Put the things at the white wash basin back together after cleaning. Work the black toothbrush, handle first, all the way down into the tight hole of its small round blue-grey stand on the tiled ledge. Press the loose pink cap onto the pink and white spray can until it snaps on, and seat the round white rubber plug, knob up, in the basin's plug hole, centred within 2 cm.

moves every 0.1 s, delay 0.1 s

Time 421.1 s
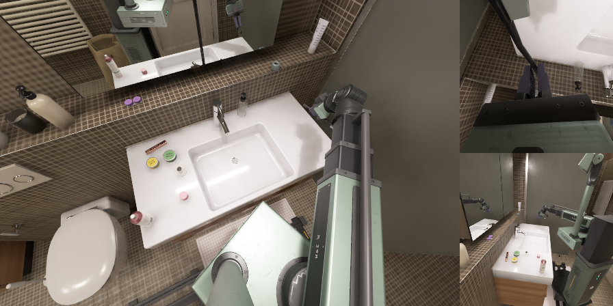C562 R588643381495585552432535436009e581602333

R488492526507476471500
R487490526507476471500
R486489526506477471500
R485487527506477471500
R482486528505477471500
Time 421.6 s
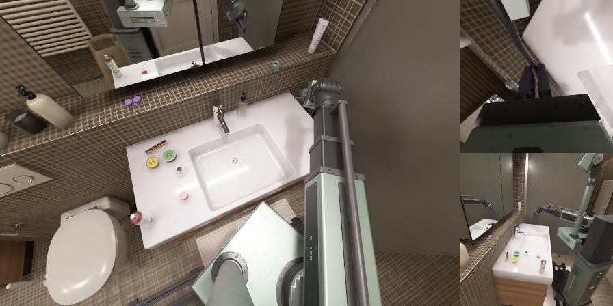C562 R581638396514575564495565424009e568601341

R480485528505478470500
R479483528505478470500
R478482528505478470500
R476482527505479469500
R473481527505480469500
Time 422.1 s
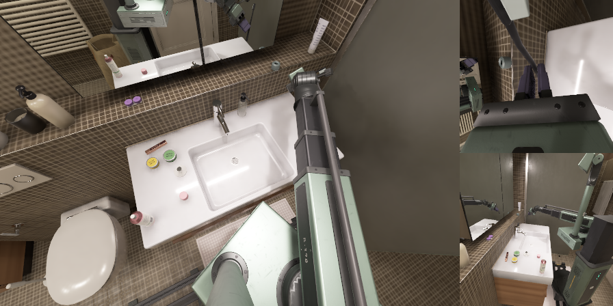C562 R570630412523558578562553443009e555601349

R471480527505480469500
R470481526505481469500
R474483521505484474500
R480487515504488481500
R485491510503491486500
